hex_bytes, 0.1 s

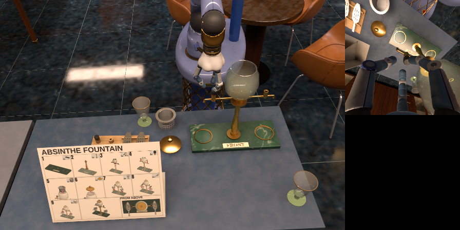R 99 739 823, 0 100 0, 100 0 1, 31, tips 0 -24 147, 21 12 146, -21 12 147. Base. Camera 1065, -4 74 68, 100 5 0

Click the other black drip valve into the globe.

7FE7447F47FF80083CC6A800800800800800800800800800800800800
